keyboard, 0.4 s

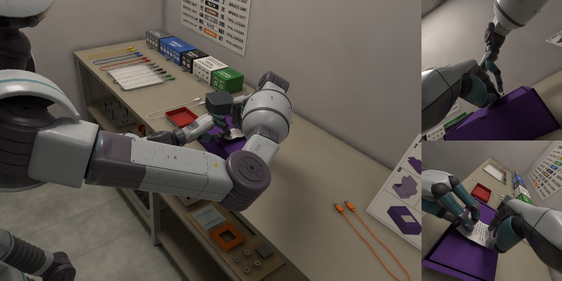R 158 735 1159, 0 100 1, -49 -1 87, 20, tips 21 38 153, 30 78 155, 5 79 154. L 95 739 1115, 75 50 44, -43 87 -25, 0, tips 22 -50 152, 30 -65 154, 6 -65 154. Base. Camera 1697, 3 57 82, 100 -6 0

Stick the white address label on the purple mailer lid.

R> a4 f19 w2 L> f1
